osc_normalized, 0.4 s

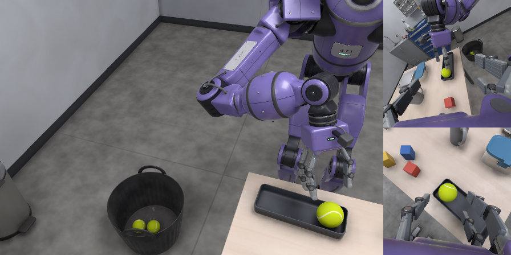R 589 6 852, 37 29 -88, 46 -88 -9, 86. L 495 177 977, 29 -82 -49, -93 -12 -35, 128. Camera 1206 -91 1563, -68 -29 -67, -35 93 -5

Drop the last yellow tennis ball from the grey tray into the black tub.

[0.085, 0.062, -0.194, 0.000, 0.000, 0.000, -0.34, 0.000, 0.000, 0.000, 0.000, 0.000, 0.000, -1.00]
